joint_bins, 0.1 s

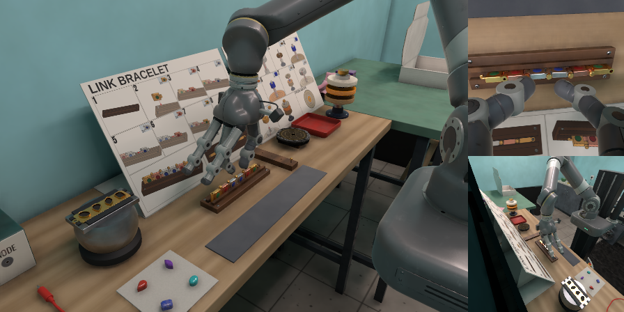R joints 61 47 81 120 -69 70 -59, 507 40 71, 1 10 -99, 8 99 10, 20, tips 0 -24 177, 30 125 157, 0 19 178, -30 123 158. Torso joints 705. Camera 79 600 473, 54 -69 -48, -79 -61 0

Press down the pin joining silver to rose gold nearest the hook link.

132 127 130 128 129 129 124 34 128 130 128 128 128 128 128 128 128 128 128 128 128
